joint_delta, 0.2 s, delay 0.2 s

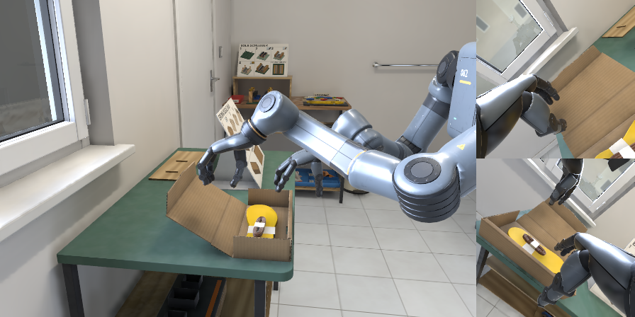R joints 12 25 -44 123 -9 -82 49, 508 -65 106, 15 -1 -99, 99 7 15, 96, tips 17 -9 123, 29 103 124, 6 103 125, -18 103 121. L joints 49 27 -47 88 19 -72 50, 699 51 169, 15 3 -99, -98 11 -14, 43, tips 17 -19 123, 26 -77 124, 6 -79 124, -15 -79 121. Torso joints 630. Base. Camera 546 909 489, 13 -95 -29, -99 -13 -1

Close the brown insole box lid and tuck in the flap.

R409531411478313637602501t500496499i501503499m500505500r500504500 L573481520358517597461505t500503500i500498500m500500500r500502500 T499
